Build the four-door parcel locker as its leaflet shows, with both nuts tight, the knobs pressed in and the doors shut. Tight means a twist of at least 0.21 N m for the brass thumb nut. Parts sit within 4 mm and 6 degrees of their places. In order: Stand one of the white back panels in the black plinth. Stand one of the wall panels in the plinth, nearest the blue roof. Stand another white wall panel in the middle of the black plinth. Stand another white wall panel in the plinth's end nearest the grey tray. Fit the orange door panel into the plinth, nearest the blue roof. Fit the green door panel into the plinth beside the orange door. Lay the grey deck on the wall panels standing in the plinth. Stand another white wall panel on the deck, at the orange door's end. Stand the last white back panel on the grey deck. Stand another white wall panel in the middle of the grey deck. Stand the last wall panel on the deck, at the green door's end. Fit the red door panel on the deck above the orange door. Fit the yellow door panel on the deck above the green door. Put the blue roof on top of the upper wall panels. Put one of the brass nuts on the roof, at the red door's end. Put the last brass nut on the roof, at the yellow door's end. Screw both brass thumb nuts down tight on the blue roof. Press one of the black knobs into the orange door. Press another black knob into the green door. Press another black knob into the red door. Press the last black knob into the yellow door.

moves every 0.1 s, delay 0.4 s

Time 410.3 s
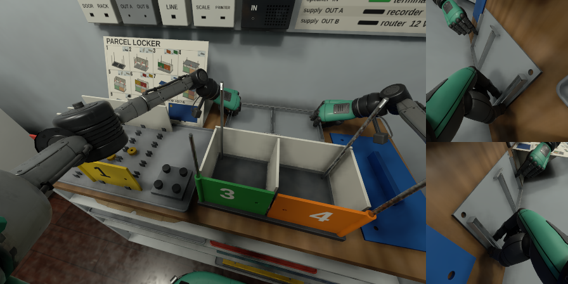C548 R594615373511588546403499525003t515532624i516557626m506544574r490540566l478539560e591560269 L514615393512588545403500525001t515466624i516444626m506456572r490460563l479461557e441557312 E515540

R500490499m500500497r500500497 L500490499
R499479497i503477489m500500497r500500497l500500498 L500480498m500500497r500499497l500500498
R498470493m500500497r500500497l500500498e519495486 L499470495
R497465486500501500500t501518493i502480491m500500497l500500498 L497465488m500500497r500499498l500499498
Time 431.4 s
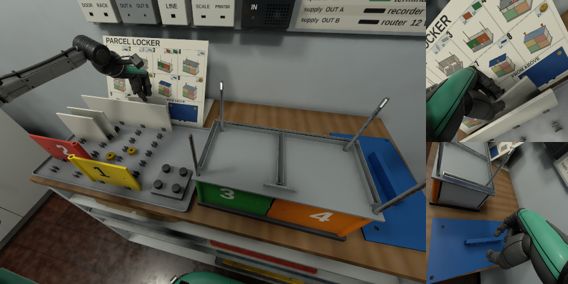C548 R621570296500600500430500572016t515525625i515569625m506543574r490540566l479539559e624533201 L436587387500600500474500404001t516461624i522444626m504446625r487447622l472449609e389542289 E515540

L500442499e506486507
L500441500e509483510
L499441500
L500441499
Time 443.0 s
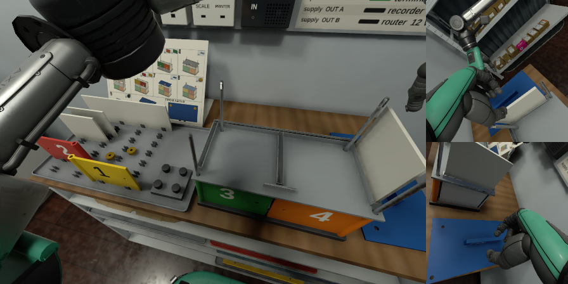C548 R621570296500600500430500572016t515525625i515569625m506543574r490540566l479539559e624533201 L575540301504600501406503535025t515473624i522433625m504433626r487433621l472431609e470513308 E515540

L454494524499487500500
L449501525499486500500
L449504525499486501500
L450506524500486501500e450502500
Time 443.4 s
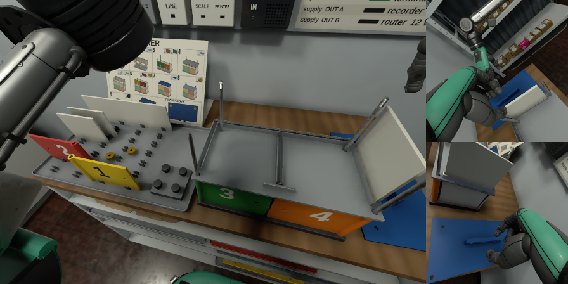C548 R621570296500600500430500572016t515525625i515569625m506543574r490540566l479539559e624533201 L570533304503600501405503530025t515473624i522433625m504433626r487433621l472431609e466510309 E515540

L452506524500486501500e451501496
L451505524500487501500
L451504525499487501500
L450506526499486501500
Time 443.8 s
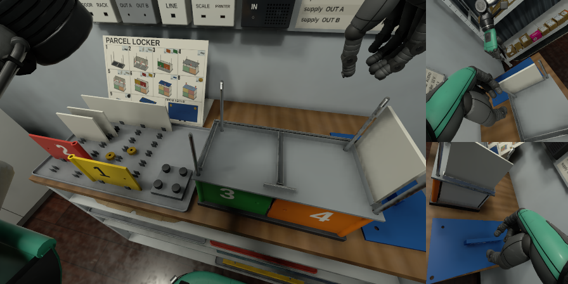C548 R621570296500600500430500572016t515525625i515569625m506543574r490540566l479539559e624533201 L550532314504600501401503511025t515473624i522433625m504433626r487433621l472431609e445510312 E515540

L450507526499486501500e459508487
L450508526500486501500e459508484
L451507525500486501500e462509483
L451505525500486501500e468507483
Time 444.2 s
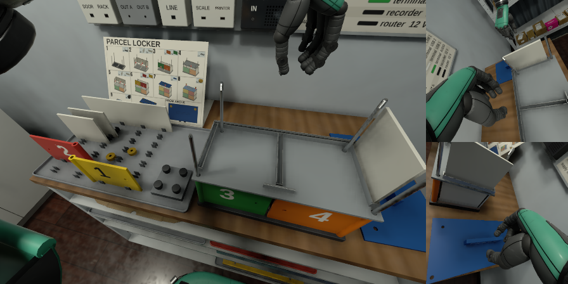C548 R621570297500600500430500572016t515525625i515569625m506543574r490540566l479539559e624534201 L531535325503600501400503492025t515473624i522433625m504433626r487433621l472431609e426512310 E515540

L451504525500486501500e470507482
L450505526500486500500e473508482
L449505526500487500500
L449507526499487501500
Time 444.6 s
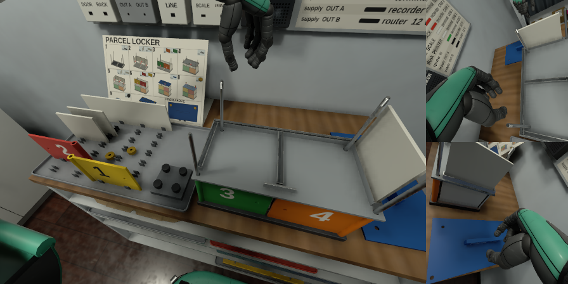C549 R621570296500600500430500572016t515525625i515569625m506543574r490540566l479539559e624533201 L510538335502600501404502472025t515473624i522433625m504433626r487433621l472431609e409515304 E515540

L449507526499486501500
L450508526500486501500
L449507525500486501500
L450506524500486501500
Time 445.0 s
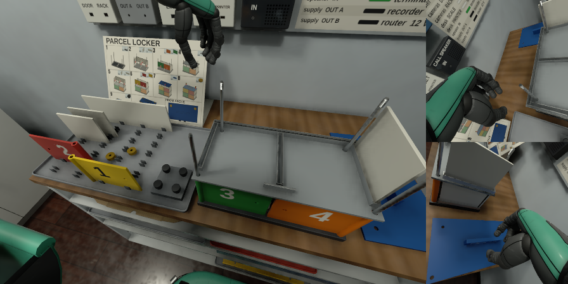C548 R621570297500600500430500572016t515525625i515569625m506543574r490540566l479539559e624533201 L490540346502600501411503454025t515473624i522433625m504433626r487433621l472431609e397519296 E515540

L450505524500486500500
L450505524500486500500e491503488
L450505524500486501500e493502490
L451505524500486501500e496502492
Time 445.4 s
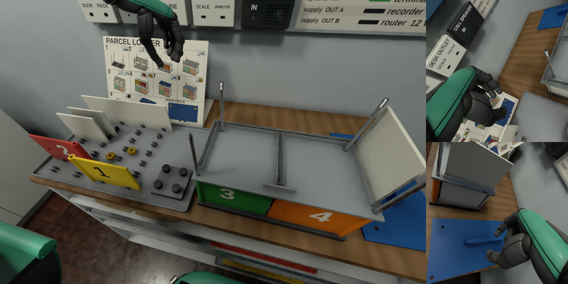C548 R621570297500600500430500572016t515525625i515569625m506543574r490540566l479539559e624534201 L469543357501600501422501437025t515473624i522433625m504433626r487433621l472430609e390523290 E515540

L451506524500486501500e497504495
L451505525500486501500e498502496
L451509525500486501500e498502499
L454517523500485500500e498503498
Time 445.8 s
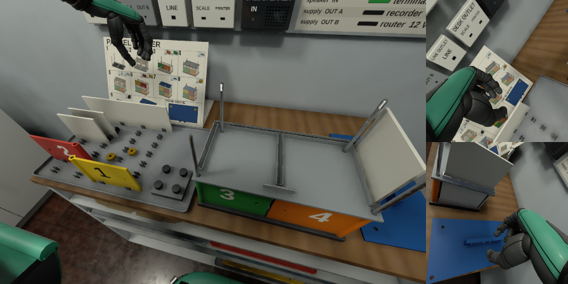C548 R621570297500600500430500572016t515525625i515569625m506543574r490540566l479539559e624534201 L449546367501600500436501423025t515473624i522433625m504433626r487433621l472430609e386526285 E515540

L459528521500486500500e497505498
L470539516501491501500
L482547510
L493548504
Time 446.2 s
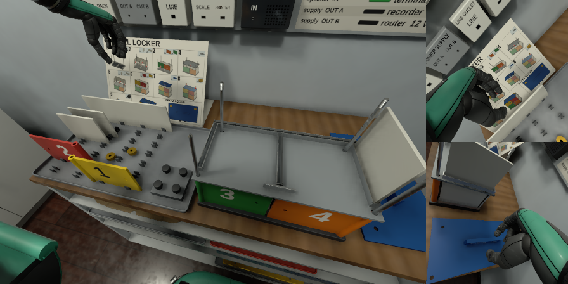C548 R621570297500600500430500572016t515525625i515569625m506543574r490540566l479539559e624534201 L429548377500600500452500412025t515473624i522433625m504433626r487433621l472430609e384527283 E515540

L498544499500500500500
L500537498
L500530499
L500523500
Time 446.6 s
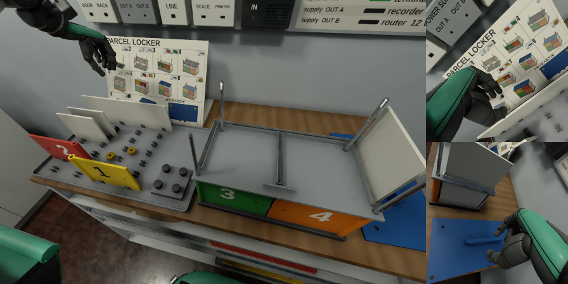C548 R621570296500600500430500572016t515525625i515569625m506543574r490540566l479539559e624533201 L416563384500600500465500406025t515473624i522433625m504433626r487433621l472430609e384529282 E515540

L500516500
L501508500
hold
hold
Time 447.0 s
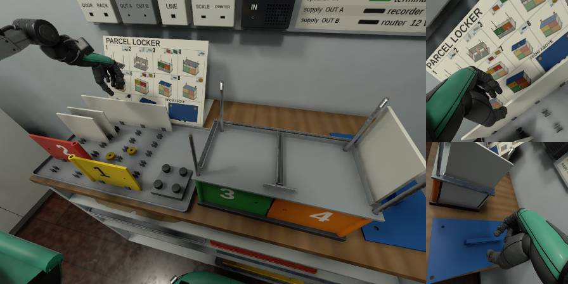C548 R621570296500600500430500572016t515525625i515569625m506543574r490540566l479539559e624533201 L415578384500600500465500406025t515473624i522433625m504433626r487433621l472430609e383532281 E515540

hold
hold
L499504501
L499509502
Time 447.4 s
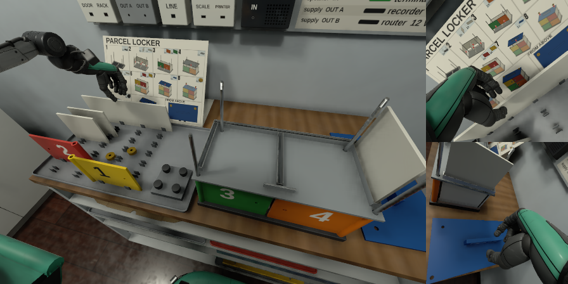C548 R621570296500600500430500572016t515525625i515569625m506543574r490540566l479539559e624533201 L415583384500600500465500406025t515473624i522433625m504433626r487433621l472430609e382533281 E515540

L499513502
L500512502
L500510501
L500508500
L499505500
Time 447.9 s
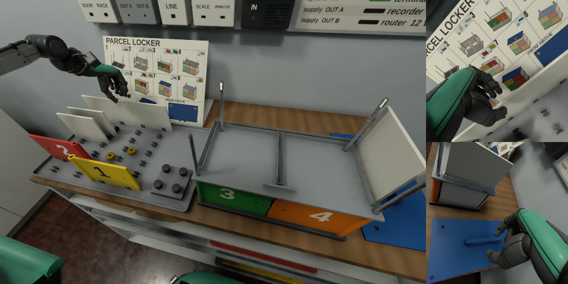C548 R621570297500600500430500572016t515525625i515569625m506543574r490540566l479539559e624533201 L415585384500600500465500406025t515473624i522433625m504433626r487433621l472430609e383533281 E515540

hold
hold
hold
Lt500494500i499504500m500505500r500505500l500505500
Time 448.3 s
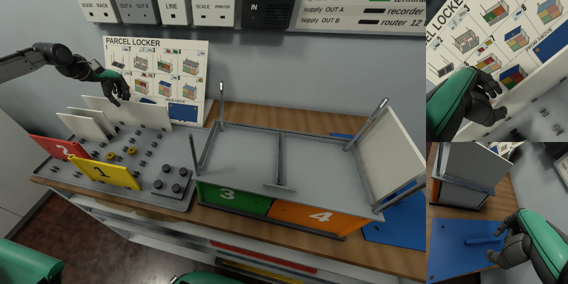C548 R621570296500600500430500572016t515525625i515569625m506543574r490540566l479539559e624533201 L415589385500600500465500406025t515473624i522433625m504433626r487433621l472430609e383534282 E515540

hold
Li500504500m500506500r500505500l500506500
Lt500496500i500504500m500506500r500505500l501506500
Lt500496500i500504500m500506500r500505500l500506500
Lt500496500i500504500m500506500r500505500l500506500
Lt500496500i500505500m500506500r500505500l500506500
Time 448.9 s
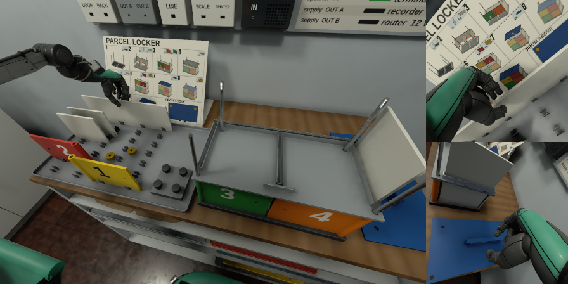C548 R621570296500600500430500572016t515525625i515569625m506543574r490540566l479539559e624533201 L415589385500600500465500406018t515469624i521436625m504437626r487436621l472434609e383534282 E515540

Lt500496500i500505500m500506499r500505500l500506500
Lt499500500i500505500m500501499r500505500
Li500505500
Lt500497499i500501500m500502499r500504500l501502500
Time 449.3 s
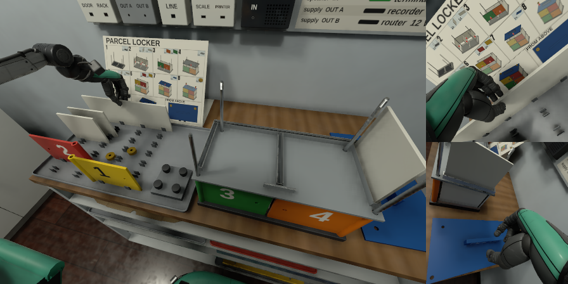C548 R621570296500600500430500572016t515525625i515569625m506543574r490540566l479539559e624533201 L415589385500600500465500406007t515464624i521440625m504444626r487442621l472441610e383534282 E515540

Lt501489497i500503498m500504499r500504500l501502500
Lt502482494i500506497m500505498
Lt502480493i499508497m500505498r501503499
Lr501504498
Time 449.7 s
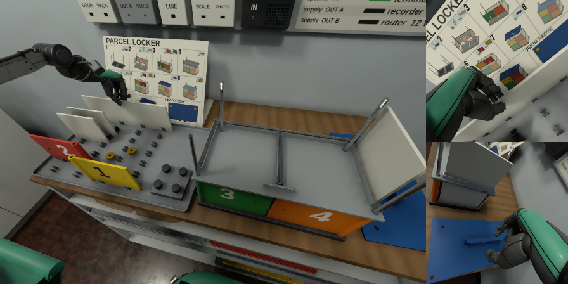C548 R621570297500600500430500572016t515525625i515569625m506543574r490540566l479539559e624533201 L415589385500600500465500406004t515464625i521445626m504446625r487448622l472447610e383534282 E515540

L500499500i499508497m500506497r501505498
L500498500500502499500
L500496501500503499500
L500494501500503500500
L500491500500503500500
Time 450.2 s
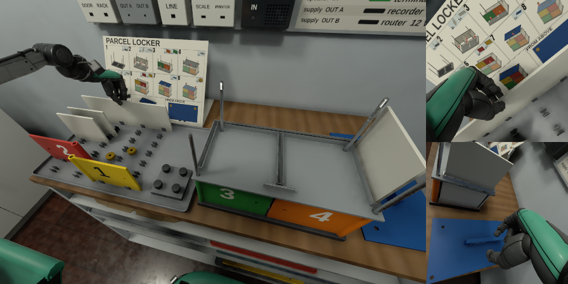C548 R621570297500600500430500572016t515525625i515569625m506543574r490540566l479539559e624533201 L415589385500600500465500407001t515462625i521446625m504447626r487449622l473449610e383534282 E515540

L500489500
L502485499
L507481497
L515477493
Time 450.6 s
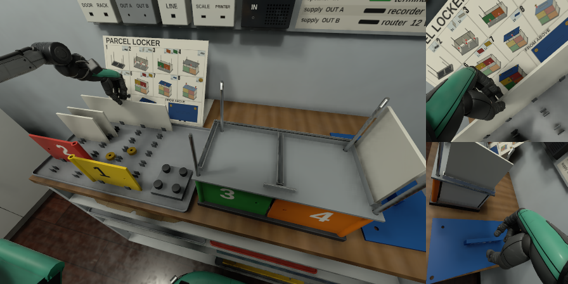C548 R621570296500600500430500572016t515525625i515569625m506543574r490540566l479539559e624533201 L415588385500600500461500408001t516462625i521445625m504448625r487450622l473449610e383534282 E515540

L525474489t500483493r501501499
L536472485
L544472482e500492501
L548472481e502491503
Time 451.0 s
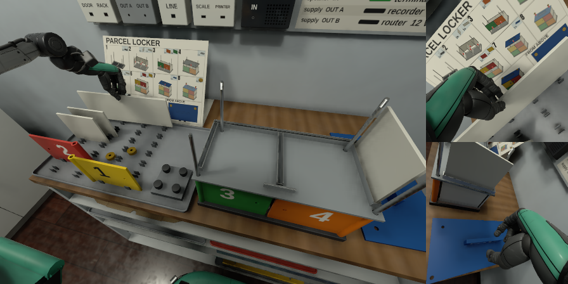C548 R621570296500600500430500572016t515525625i515569625m506543574r490540566l479539559e624533201 L416583385501600500460500409001t516462625i521445626m504448625r487452622l473449610e383533282 E515540

L549473479
L549474478500501500500
L549473478
L549473478
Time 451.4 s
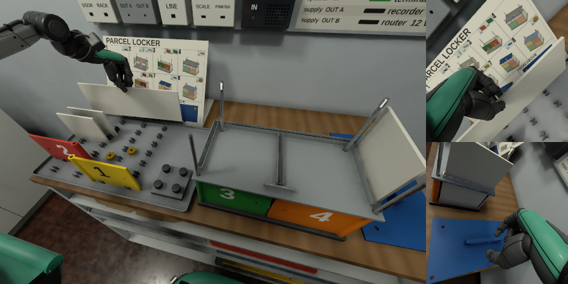C548 R621570296500600500430500572016t515525625i515569625m506543574r490540566l479539559e624533201 L429573379500600500460500408001t516462624i521444626m504448625r488452621l473449610e383531281 E515540

L548474478500500500500
L548474479t499483494i500510496e514486517
L548474479e518484518
L549473480e521482519
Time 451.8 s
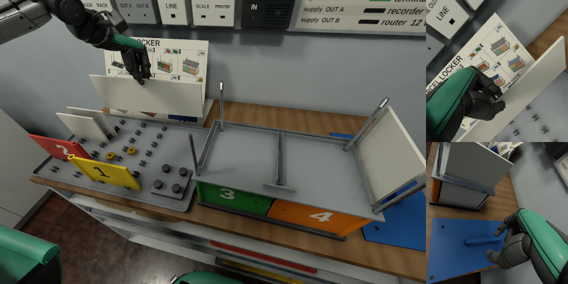C548 R621570296500600500430500571016t515525625i515569625m506543574r490540566l479539559e624533201 L449562370500600501459501409000t516462624i521444626m504448625r488451621l473449610e385528284 E515540

L548474481500501499500e525483521
L548473481e527482520
L548473480e529481519
L549475478e533478518
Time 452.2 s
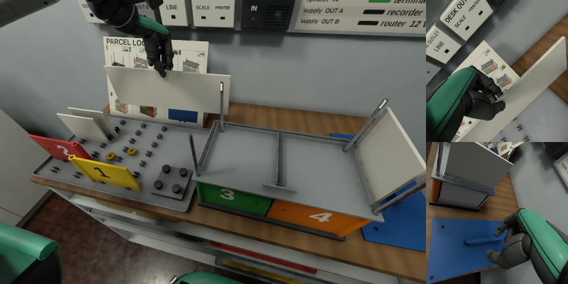C548 R621570297500600500430500572016t515525625i515569625m506543574r490540566l479539559e624534201 L469552362500600501459501409001t516462624i521445625m504448625r488451621l473449610e391524291 E515540

L551475478
L551475479
L551476480
L550475480501500500500e543478509
